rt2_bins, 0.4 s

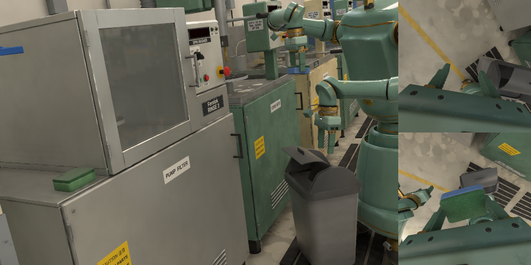R 473 40 940, 1 -1 -100, -13 -99 1, 83. L 512 271 667, 12 -2 -99, -12 -99 0, 65. Camera 1253 1490 1117, -22 -95 -24, -96 26 -14

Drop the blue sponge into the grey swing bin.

0 122 126 105 128 129 128 65 128 128 128 128 128 128 104
